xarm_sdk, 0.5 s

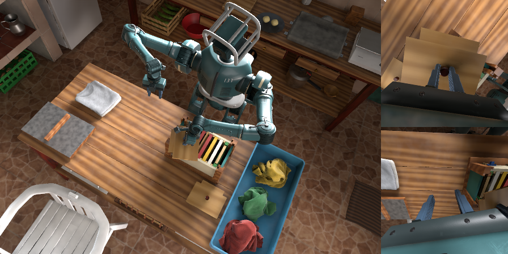R 316 -262 321, 8 2 -100, -25 97 0, 50. L 435 -6 233, 9 -24 -97, -92 -38 1, 21. Base. Camera 1020 252 1548, -45 -18 -88, -47 88 6
right.set_servo_cartesian([316.3, -262.2, 321.4, 179.9, 4.8, -165.3])
right.set_gripper_position(385)
left.set_servo_cartesian([435.3, -5.7, 233.5, 179.7, -15.0, -67.4])
left.set_gripper_position(162)
base.move(0.0, 0.0, 0.0)

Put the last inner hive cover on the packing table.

left.set_servo_cartesian([487.2, 1.5, 237.5, 180.0, -15.4, -47.8])
left.set_gripper_position(3)
base.move(-0.1, -0.2, 0.0)
